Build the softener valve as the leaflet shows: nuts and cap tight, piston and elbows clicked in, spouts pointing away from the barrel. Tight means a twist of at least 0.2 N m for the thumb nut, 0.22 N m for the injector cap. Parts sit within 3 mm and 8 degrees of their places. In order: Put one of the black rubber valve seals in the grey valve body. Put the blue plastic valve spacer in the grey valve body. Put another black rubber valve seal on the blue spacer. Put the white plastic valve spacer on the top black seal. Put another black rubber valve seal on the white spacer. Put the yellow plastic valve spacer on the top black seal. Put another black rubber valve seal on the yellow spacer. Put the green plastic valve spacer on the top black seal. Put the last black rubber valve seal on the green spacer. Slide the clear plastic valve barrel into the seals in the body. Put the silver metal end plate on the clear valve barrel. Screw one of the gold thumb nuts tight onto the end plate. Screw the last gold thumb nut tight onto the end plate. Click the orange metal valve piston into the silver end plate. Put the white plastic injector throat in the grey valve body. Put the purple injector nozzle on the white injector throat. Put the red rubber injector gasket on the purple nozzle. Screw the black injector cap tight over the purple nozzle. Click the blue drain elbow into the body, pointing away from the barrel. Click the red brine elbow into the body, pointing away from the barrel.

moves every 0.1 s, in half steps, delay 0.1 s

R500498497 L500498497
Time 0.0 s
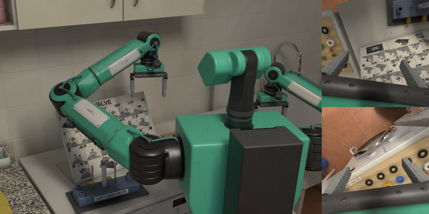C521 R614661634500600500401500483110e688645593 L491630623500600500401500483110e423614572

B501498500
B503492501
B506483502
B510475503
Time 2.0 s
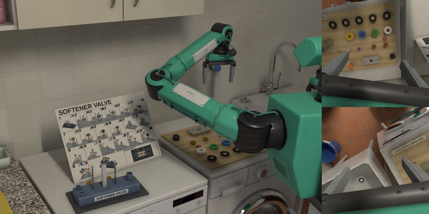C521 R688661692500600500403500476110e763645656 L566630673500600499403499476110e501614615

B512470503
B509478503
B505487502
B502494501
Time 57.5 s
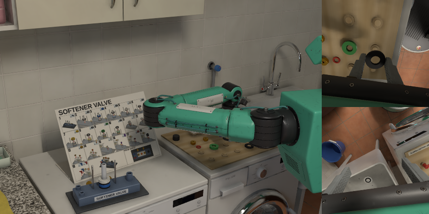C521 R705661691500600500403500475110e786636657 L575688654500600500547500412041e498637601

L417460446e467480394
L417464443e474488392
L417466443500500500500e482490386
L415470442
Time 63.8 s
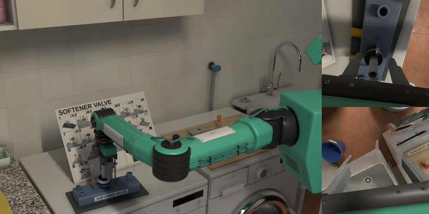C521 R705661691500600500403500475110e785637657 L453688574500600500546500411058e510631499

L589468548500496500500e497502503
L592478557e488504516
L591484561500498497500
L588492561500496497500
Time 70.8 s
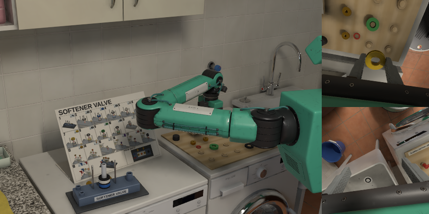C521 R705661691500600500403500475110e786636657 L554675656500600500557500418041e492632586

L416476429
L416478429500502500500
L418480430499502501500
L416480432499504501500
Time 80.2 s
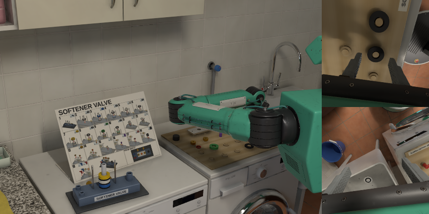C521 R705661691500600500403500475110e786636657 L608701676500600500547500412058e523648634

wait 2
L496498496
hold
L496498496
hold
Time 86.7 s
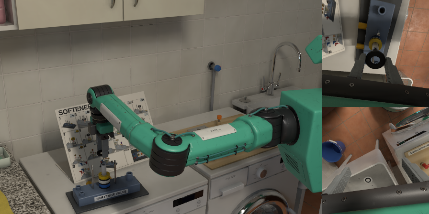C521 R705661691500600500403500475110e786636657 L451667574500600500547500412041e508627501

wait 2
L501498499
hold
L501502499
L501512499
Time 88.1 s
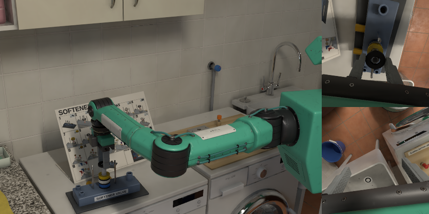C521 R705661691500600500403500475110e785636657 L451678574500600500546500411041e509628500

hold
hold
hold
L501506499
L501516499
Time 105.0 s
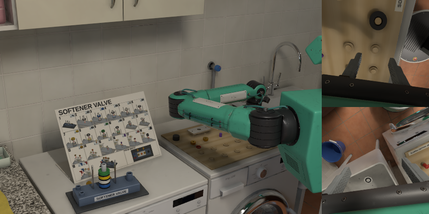C521 R705661691500600500403500475110e786637657 L608694675500600499547499412058e526643637

L554524536
L532516521
L513506509
hold
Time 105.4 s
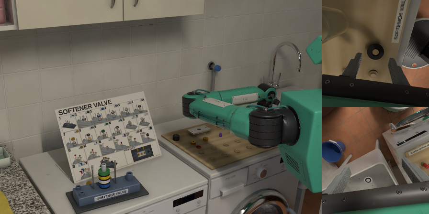C521 R706661691500600500403500475110e785637657 L623700685500600499547500412058e538646645

hold
hold
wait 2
L497500497
L496500496
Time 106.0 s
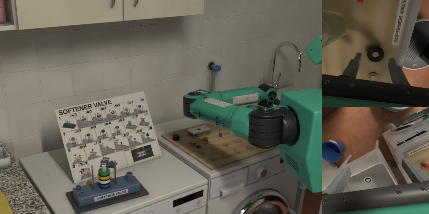C521 R705661691500600500403500475110e786637657 L624701686500600500547500412058e539646645

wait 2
L499498499
hold
L499502499
L498510496
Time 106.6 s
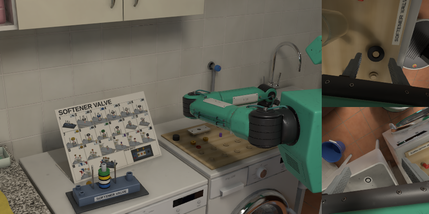C521 R705661691500600500403500475110e786637657 L623701686500600500547500412058e538646645

L498522496
L498530496
L498530496
L500520497
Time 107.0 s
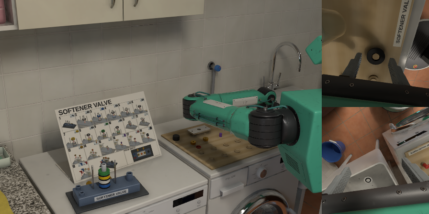C521 R705661691500600500403500475110e786637657 L623705685500600500547500412058e538648645

L499510499
hold
hold
L500498497500500500471
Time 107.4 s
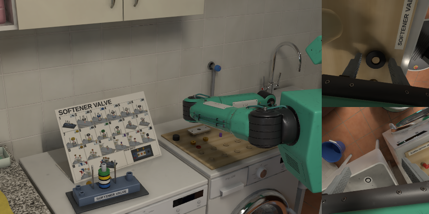C521 R705661691500600500403500475110e786637657 L623708685500600500547500411058e538650645

hold
hold
hold
L497496497
L497484497
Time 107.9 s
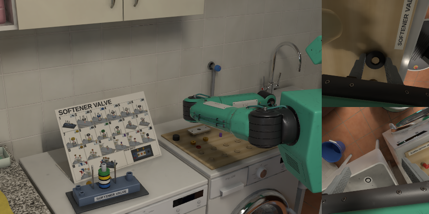C521 R705661691500600500403500475110e786637657 L623708685500600500547500412041e539650645

L494468495
L478446483
L458432469
L439430458
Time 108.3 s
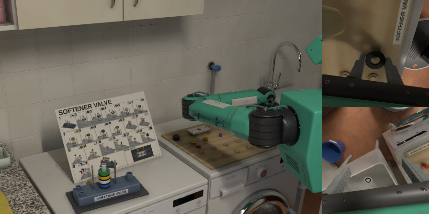C521 R705661691500600500403500475110e786637657 L622704685500600500546500411041e536647644

L427436450500500500500e430462452
L421446447
L418452444
L417458443
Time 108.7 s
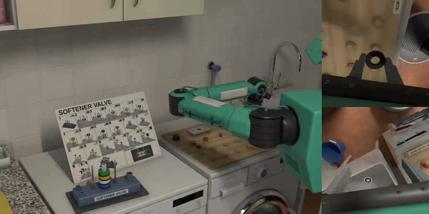C521 R705661691500600500403500475110e786637657 L608689676500600501547501411041e522639634

L415460442
L412466442
L411468440
L411470440
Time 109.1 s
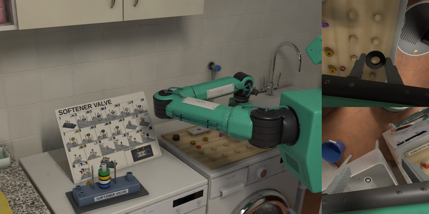C521 R705661691500600500403500475110e786637657 L588680662500600501547501411041e506635617

L411472440
L412474439e454486393
L412476439e462488387
L411478440e468494384
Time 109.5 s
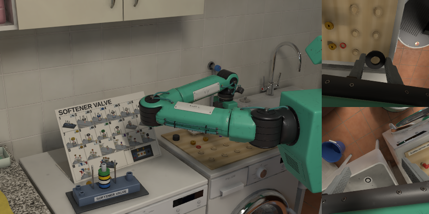C521 R705661691500600500403500475110e786637657 L571674652500600501547500411041e495633594

L411480440e475496379
L412480442e485492383
L414482440
L414484440
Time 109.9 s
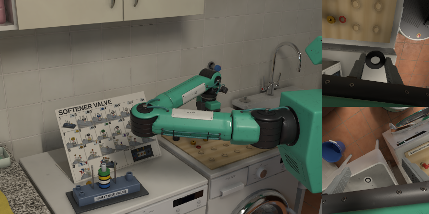C521 R705661691500600500403500475110e785637657 L549669637500600500547500412041e489631567

L411484440
L411484440
L411486440500500500500
L411488440
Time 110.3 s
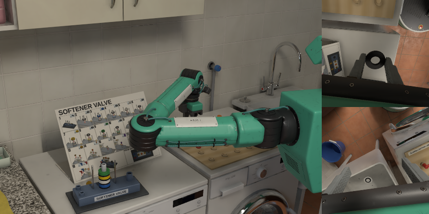C521 R705661691500600500403500475110e786637657 L529666624500600500546500411041e490631541

L412490442
L412490442e525506425
L411492440e528506431
L411492440e527506438
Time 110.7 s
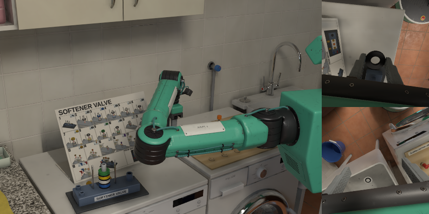C521 R705661691500600500403500475110e785637657 L509664612501600500546500411041e496631522

L411494440e526504445
L411496440e525502455
L411498440500500503500
L411498440e523484466
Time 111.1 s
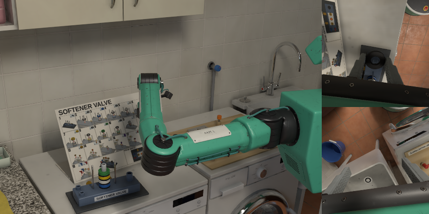C521 R705661691500600500403500475110e785637657 L489663599501600500547499411041e503632509

L412500442e520482469
L411504440
L411506443
L415510444
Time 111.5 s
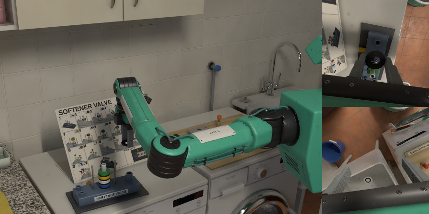C521 R705661691500600500403500475110e785637657 L469663586500600500546500411041e507629502

L424512450e501500499
L445510463e499506501
L466508477
L484502491
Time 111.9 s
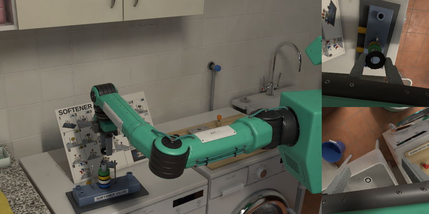C521 R705661691500600500403500475110e785637657 L454666576501600500547499411041e508629501

hold
L503498500
hold
hold
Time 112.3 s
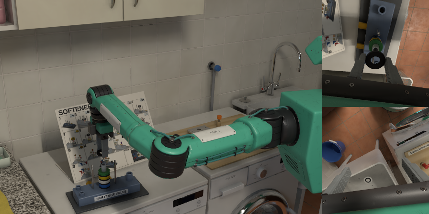C521 R705661691500600500403500475110e785637657 L451667574500600500546500411041e508629501

hold
L506496500
hold
hold
hold
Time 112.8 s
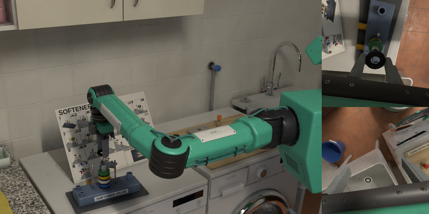C521 R705661691500600500403500475110e785637657 L451667574500600500547500411041e508629501

L504508498
L504520498
L503536500
L503544500
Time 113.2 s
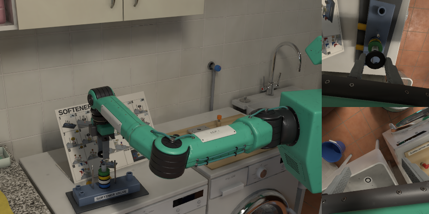C521 R705661691500600500403500475110e785637657 L451669574500600499547499411041e508629501

L503538500503500500500
L501528499
L501518499
L503510497
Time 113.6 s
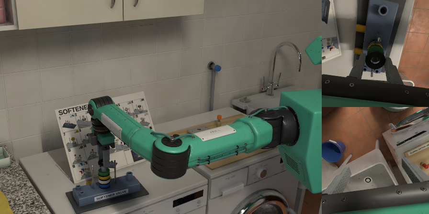C521 R705661691500600500403500475110e785637657 L451677574500600500546500411041e509629500

L501504499
hold
hold
hold
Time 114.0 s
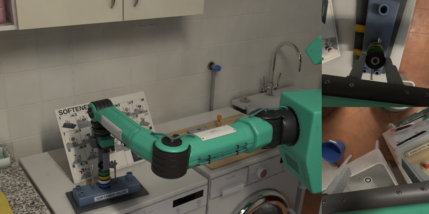C521 R705661691500600500403500475110e785637657 L451680574500600501546500411041e509629500

L503506500
L503514500e497506503
L503518497e497508503
L501514499500500500517
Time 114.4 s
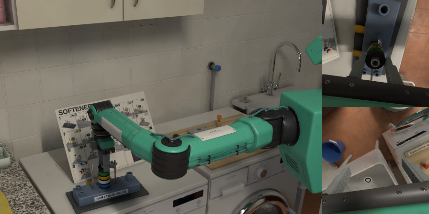C521 R705661691500600500403500475110e785637657 L451682574500600500546500411041e509629500

L501508499
hold
hold
L504494498
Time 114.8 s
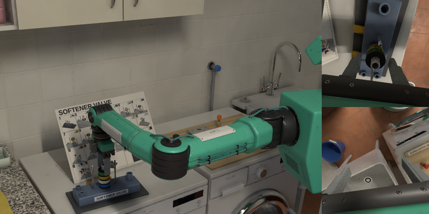C521 R705661691500600500403500475110e785637657 L451684574500600500546500411058e509630500

L506482500
L512468505500500500514
L532454524
L557448544
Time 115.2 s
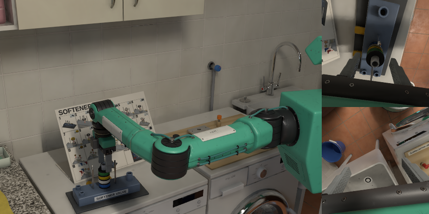C521 R705661691500600500403500475110e785637657 L453679575500600500547500411072e509629500

L575454557e488504516
L584464563e485510519
L587472565500500500500
L587480568
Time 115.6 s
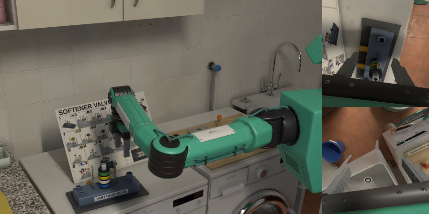C521 R705661691500600500403500475110e785637657 L467671587500600500547500411072e507630502

L587486568
L588488567e471506549
L589490568e469508558
L587492568e468506565
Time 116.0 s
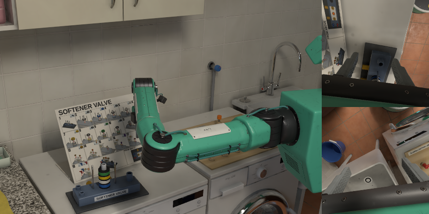C521 R705661691500600500403500475110e785637657 L486668602499600500547500412072e502630511

L588494567
L588496567
L588498567
L588500570
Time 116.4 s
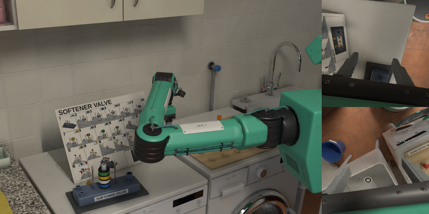C521 R705661691500600500403500475110e785637657 L505667617499600500547501412072e495631526

L587502568499500499500
L587502568
L587502568
L587502568
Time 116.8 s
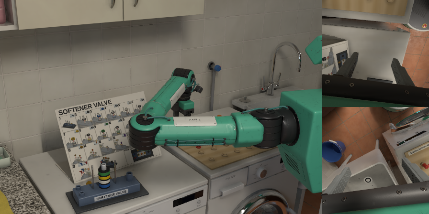C521 R705661691500600500403500475110e785637657 L524668633500600499547500412072e489632548

L585504567e500502616
L587506565e510498617
L587506568e517502618
L587508568e525504618
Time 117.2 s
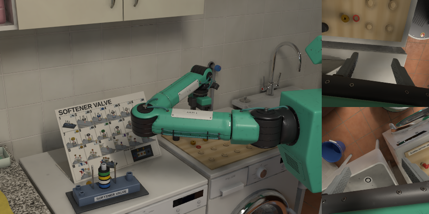C521 R705661691500600500403500475110e785637657 L545669650500600499547500412072e490633574

L587508568
L585508567
L585510567
L585510567
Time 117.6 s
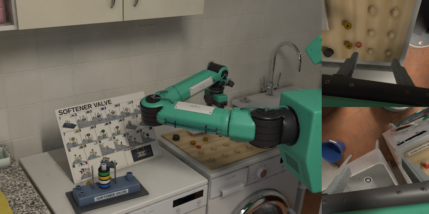C521 R705661691500600500403500475110e785637657 L564671665500600499547500412072e497634599

L585512567
L584512568
L584512568e566498588
Re499498501 L585514567
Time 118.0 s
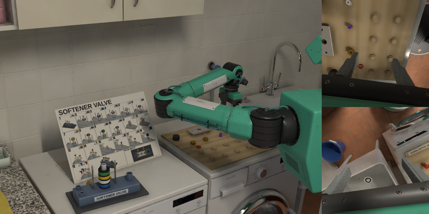C521 R705661691500600500403500475110e786637657 L583674681500600499547499412072e509635621

L584514568e576502577
Re499494501 L584516568e583510573
L582522567
L582518567
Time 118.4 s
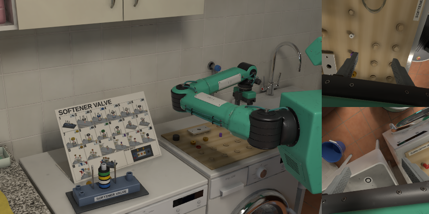C521 R705661691500600500403500475110e785637657 L600678694500600499547499412072e526635638

L578522563
L571520559
L552516544
L532512527
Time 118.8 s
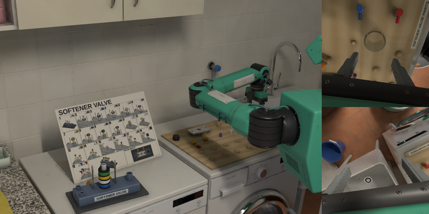C521 R706661691500600500403500475110e786636657 L619683709500600499547499411072e545636650

L512504511
hold
L497498497
hold
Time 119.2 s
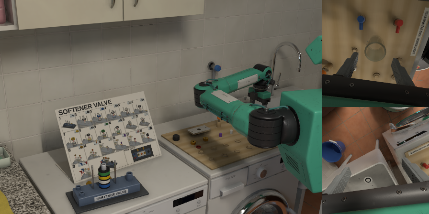C521 R705661691500600500403500475110e786636657 L622684712500600500547500412072e550637652

hold
hold
L496498496
hold
L496498496
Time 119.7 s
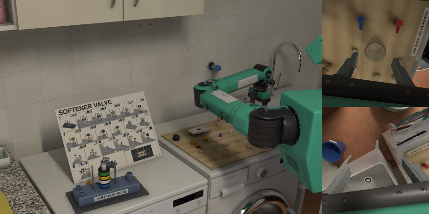C521 R706661691500600500403500475110e786636657 L622685712500600500547500411072e550637652

hold
hold
hold
L504510501
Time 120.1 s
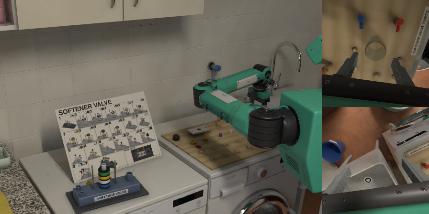C521 R705661691500600500403500475110e786636657 L622685712500600500547500411072e549637652

L507524504
L506540503
L501548501
L499538499
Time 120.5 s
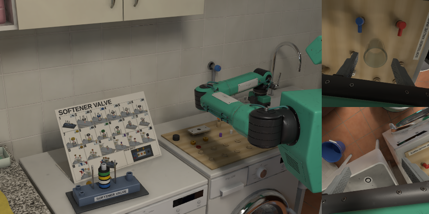C521 R706661691500600500403500475110e786636657 L623691713500600500546500411072e551640652

L497524497
L499510499
hold
hold
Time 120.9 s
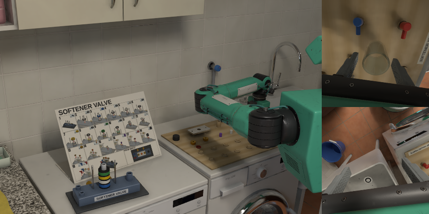C521 R705661691500600500403500475110e786636657 L623696713500600500546500411072e551643652

L498498496500500500468
hold
hold
hold
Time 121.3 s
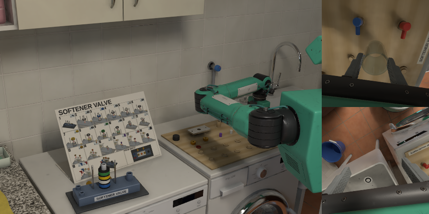C521 R705661691500600500403500475110e786636657 L623696713500600500546500411052e551643652

L499494499
L496482496
L492466490
L475446477
